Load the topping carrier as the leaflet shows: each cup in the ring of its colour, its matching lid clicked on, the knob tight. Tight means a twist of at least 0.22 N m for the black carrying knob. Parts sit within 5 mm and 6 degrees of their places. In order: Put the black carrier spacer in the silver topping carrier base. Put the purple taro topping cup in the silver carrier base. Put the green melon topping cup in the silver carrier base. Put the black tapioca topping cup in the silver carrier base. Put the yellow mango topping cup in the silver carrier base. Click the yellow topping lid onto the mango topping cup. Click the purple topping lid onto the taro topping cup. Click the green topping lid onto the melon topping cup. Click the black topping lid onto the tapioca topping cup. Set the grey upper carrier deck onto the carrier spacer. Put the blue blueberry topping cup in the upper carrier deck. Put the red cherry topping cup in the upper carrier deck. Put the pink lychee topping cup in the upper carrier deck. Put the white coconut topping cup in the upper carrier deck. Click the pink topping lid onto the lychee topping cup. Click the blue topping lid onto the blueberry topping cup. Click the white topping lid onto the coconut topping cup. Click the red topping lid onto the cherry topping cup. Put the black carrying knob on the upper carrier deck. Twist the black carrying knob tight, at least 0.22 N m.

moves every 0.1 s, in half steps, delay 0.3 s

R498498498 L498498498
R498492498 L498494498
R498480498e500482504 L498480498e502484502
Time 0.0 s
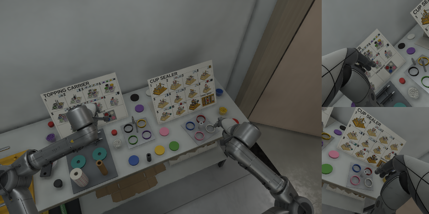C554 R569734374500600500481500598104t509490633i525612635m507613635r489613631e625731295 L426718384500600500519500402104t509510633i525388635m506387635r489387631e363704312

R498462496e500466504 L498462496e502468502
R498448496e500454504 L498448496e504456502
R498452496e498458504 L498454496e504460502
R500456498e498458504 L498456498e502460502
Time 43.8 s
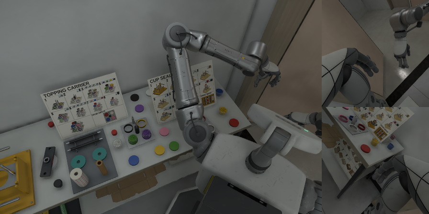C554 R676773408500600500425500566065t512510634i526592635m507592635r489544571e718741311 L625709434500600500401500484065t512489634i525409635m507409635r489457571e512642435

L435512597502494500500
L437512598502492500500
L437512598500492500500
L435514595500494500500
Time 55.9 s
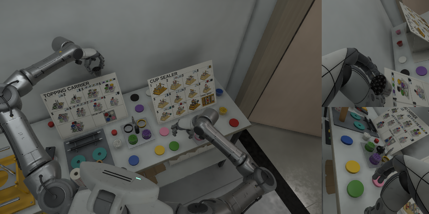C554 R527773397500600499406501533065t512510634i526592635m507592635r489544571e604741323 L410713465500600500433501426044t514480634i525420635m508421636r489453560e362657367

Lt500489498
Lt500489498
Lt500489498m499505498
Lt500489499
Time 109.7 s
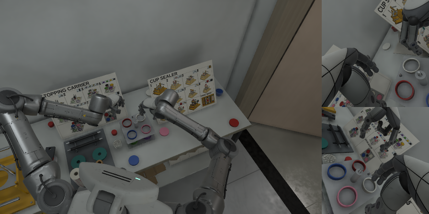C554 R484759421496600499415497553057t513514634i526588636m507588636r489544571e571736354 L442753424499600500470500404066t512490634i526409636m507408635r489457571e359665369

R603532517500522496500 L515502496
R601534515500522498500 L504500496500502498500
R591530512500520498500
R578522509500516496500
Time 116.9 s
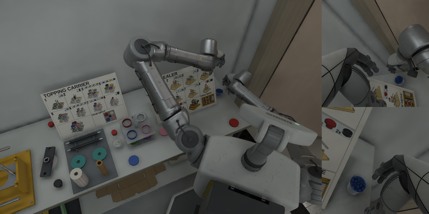C554 R604781489500600498490502599065t512510634i526592636m507591636r489544571e652743389 L573721472500600500436500423066t512490634i526408636m507408635r489457571e477647419

hold
hold
hold
R500498498
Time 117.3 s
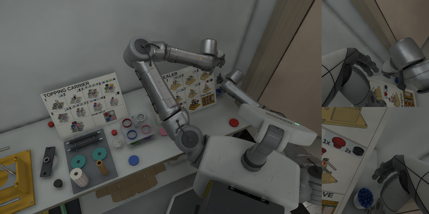C554 R596782493500600499494501600065t512510634i526592636m507591636r489544571e643741392 L573721472500600500436500423066t512490634i526408636m507408635r489457571e477647419

hold
L502498498
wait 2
L502498496
hold
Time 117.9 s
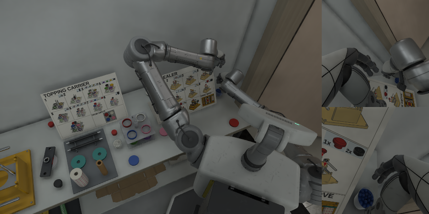C554 R596782493499600500494500600065t512510634i526592636m507591636r489544571e643741392 L573721472500600500436500423066t512490634i526408636m507408635r489457571e477647419

R502500496
R502512498
R504526498t500502500i500499500m500498500
R504536498500500498500t501505500i500496500m500495500
R504542498m500495500e490506499
R502532498t501504500i500496500m500495500
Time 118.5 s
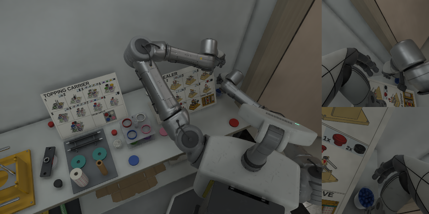C554 R596784493499600500494500600065t512510634i526592636m507591636r489544571e643741391 L574721472500600500436500423066t512490634i526408636m507408635r489457571e478647419

R502518496t501504500i500495500m500494500
R500508496i500495500m500494500
Rt501504500i500495500m500494500
Rt501504500i500494500m500494500
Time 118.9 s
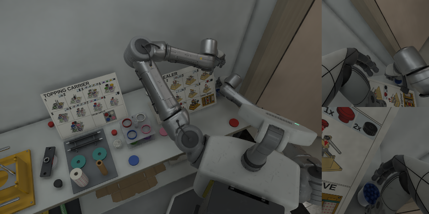C554 R597791494500600500494500600055t513515634i526587636m507586636r489544571e642743391 L574721472500600500436500423066t512490634i526408636m507408635r489457571e478647419

Rt500499500i500494500m500497500
Ri500494500m500499500
Rt500501500i500499500m500498499
Rt501508499i499499499m500496498
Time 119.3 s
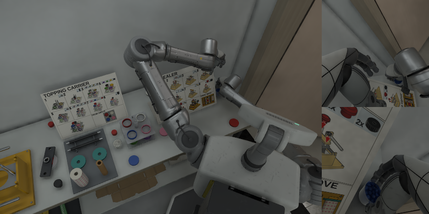C554 R597792494500600500494500600046t513518634i526581636m507580636r489544571e642744390 L574721472500600500436500423066t512490634i526408636m507408635r489457571e478647419

Rt501513498i499497499m500494498r500500497
Rt501515498i499495499m500494498
Rt501513498r500500497
R502496496t501512498i500494499m500493498r500500497
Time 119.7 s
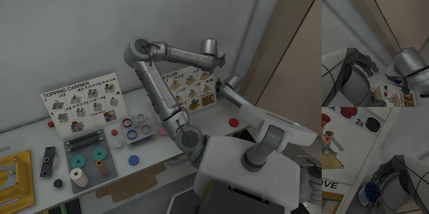C554 R597792494500600500494500600045t513517634i526579635m507578635r489544571e642744390 L574721472500600500436500423066t512490634i526408636m507408635r489457571e478647419

Rt501512499r500500497
R502496496t501512499r500500497
Rt501512499i499494499r500501497
Rt501512498r500501497
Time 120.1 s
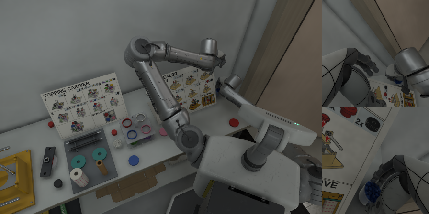C554 R597792493500600500494500600043t513519634i526579635m507578635r489544567e642744390 L574721472500600500436500423066t512490634i526408636m507408635r489457571e478647419

Rt501512498r500501497
R500494496t501512498 L498498502
R500488496t501512498r500501498 L491498511500502500500
R503478494t501512498 L479500528500506500500
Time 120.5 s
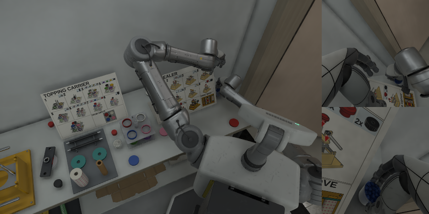C554 R597792493500600500494500600043t513519634i526579635m507578635r489545563e642744390 L574721472500600500436500423066t512490634i526408636m507408635r489457571e478647419

R505468489t501512498r499501499 L463500548500510500500
R511456469t501512498 L449500563500512500500
R520444444t500512498 L436502571502514500500e490512501
R529440423t500512498r500501500 L428506573502514500500e490516503
